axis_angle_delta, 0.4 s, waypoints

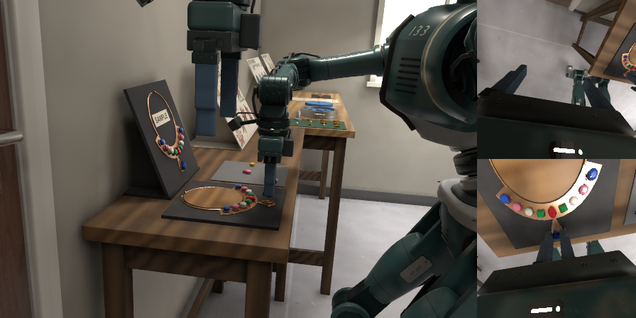R 378 46 44, 0 0 -100, 0 -100 0, 14. L 412 435 263, 0 0 -100, 0 -100 0, 110. Base. Camera 309 927 349, 15 -95 -26, -99 -17 4

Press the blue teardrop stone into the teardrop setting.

right position: 0.0 -0.1 -1.5; gripper: 0.9
left position: 0.0 0.0 0.0
